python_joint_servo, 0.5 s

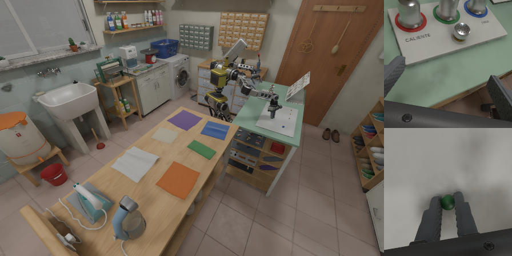R joints 90 131 -104 99 -106 69 64, 96 -678 873, -1 -26 -97, -100 3 0, 18. L joints 84 5 -93 56 -48 54 115, 519 -142 952, -11 -77 -63, -99 14 0, 110. Torso joints 393. Base. Camera -1332 -1322 1797, 44 64 -63, 83 -56 1
right.servo_j([1.570, 2.283, -1.807, 1.723, -1.847, 1.212, 1.121])
right.gripper.move(0.018)
left.servo_j([1.466, 0.086, -1.618, 0.969, -0.840, 0.940, 2.008])
left.gripper.move(0.110)
torso.move(0.393)
base.move(0.000, 0.000, 0.000)

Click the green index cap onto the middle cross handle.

right.servo_j([1.538, 2.302, -1.648, 1.805, -1.811, 1.353, 1.147])
right.gripper.move(0.012)
left.servo_j([1.468, 0.085, -1.617, 0.968, -0.839, 0.942, 2.009])
torso.move(0.392)
